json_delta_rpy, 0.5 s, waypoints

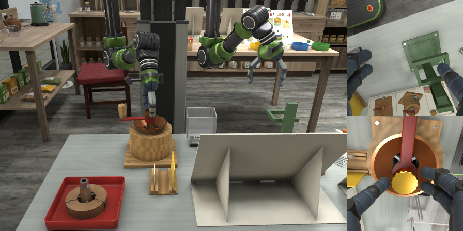R 458 -56 922, 0 0 -100, -99 -15 0, 42, tips 0 -30 145, 12 29 147, -12 29 147. L 364 381 999, 0 -1 -100, 40 92 -1, 92, tips 0 55 146, 12 -54 147, -12 -54 147. Base. Camera 1419 -37 1356, -90 6 -43, 6 100 1

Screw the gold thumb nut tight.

{"right": {"position": {"x": 0.1, "y": -0.1, "z": -0.1}, "rotation": {"roll": 0.0, "pitch": 0.0, "yaw": 0.2}, "grip": 0.25, "thumb": {"thumb_x": 0.0, "thumb_y": 5.5, "thumb_z": 0.2}, "index": {"index_x": 0.0, "index_y": -6.0, "index_z": 0.0}, "middle": {"middle_x": 0.0, "middle_y": -5.0, "middle_z": 0.0}}, "left": {"position": {"x": -0.2, "y": 0.1, "z": 0.1}, "thumb": {"thumb_x": 0.0, "thumb_y": -0.5, "thumb_z": -0.1}, "index": {"index_x": 0.0, "index_y": 0.0, "index_z": -0.1}, "middle": {"middle_x": 0.0, "middle_y": -0.3, "middle_z": -0.1}}}
